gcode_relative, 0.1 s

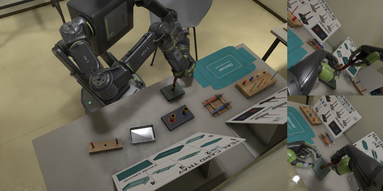R 488 -51 895, -1 0 -100, 100 0 -1, 5, tips 15 36 124, 24 55 125, 6 56 126, -10 42 56, -22 41 51. L 480 13 839, 0 -100 0, -100 0 0, 28, tips 15 -25 124, 24 -68 125, 6 -68 125, -10 -40 66, -21 -39 59. Base. Camera 706 -637 1640, -30 45 -84, 81 59 3

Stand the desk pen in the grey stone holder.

T1 G91 G1 X-0.1 Y-0.8 Z2.7 A0.0 B0.0 C0.0 S0.0
T2 G91 G1 X1.4 Y-5.3 Z-0.4 A0.0 B0.0 C0.0 S27.5
